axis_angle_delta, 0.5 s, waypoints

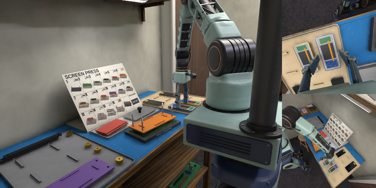R 381 -386 43, 0 0 -100, 1 100 0, 81. Base. Camera -135 634 430, 60 -75 -28, -79 -61 -5

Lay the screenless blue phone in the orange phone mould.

position: 0.0 0.0 -1.0
base: 0.0 0.0 0.0
